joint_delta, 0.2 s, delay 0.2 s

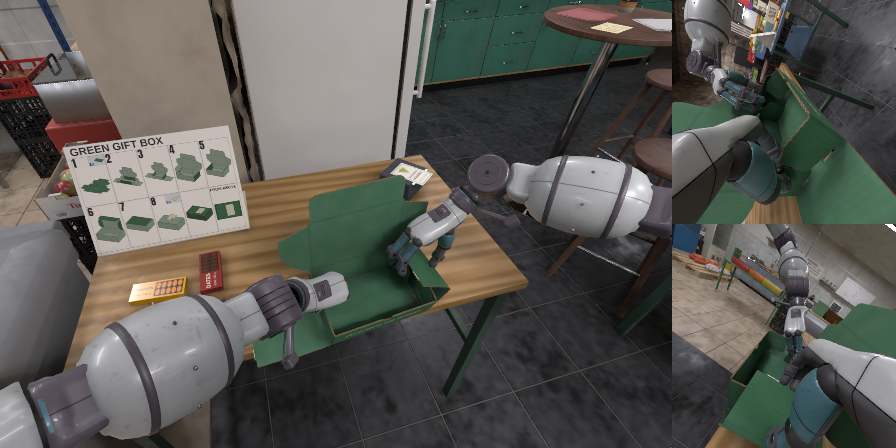R joints 80 43 -76 84 114 -58 -70, 707 -115 875, 0 18 -98, -4 98 18, 69, tips 20 7 153, 30 96 154, 6 96 155. L joints 86 51 -98 105 36 -22 -10, 719 118 835, 60 5 -80, -14 99 -4, 0, tips 19 -49 152, 31 -65 155, 5 -66 153. Torso joints 508. Base. Camera 243 205 1505, 71 -20 -68, -28 -96 -1

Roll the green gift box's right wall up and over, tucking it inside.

R485491511483524499469478t503537496i500500500 L509495487492518507492500t506464483i497526487m502510495 T499 B500500500
